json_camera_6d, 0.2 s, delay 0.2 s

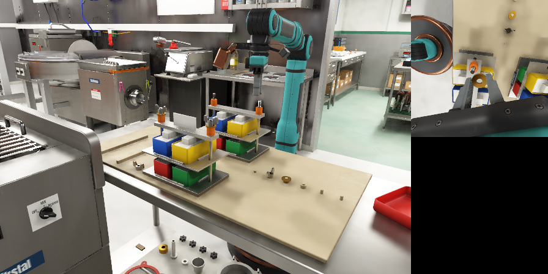R 180 -159 1033, -1 94 34, -30 32 -90, 27. Base. Camera 465, 1 -94 -34
{"arm": {"position": [0.180, -0.159, 1.033], "rotation": [0.954, 0.107, -0.279, -0.299, 0.323, -0.898], "gripper": 0.027}, "base": [0.000, 0.000, 0.000]}

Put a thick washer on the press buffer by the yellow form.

{"arm": {"position": [0.171, -0.148, 1.056], "rotation": [0.954, 0.112, -0.277, -0.299, 0.327, -0.897], "gripper": 0.000}, "base": [0.000, 0.000, 0.000]}
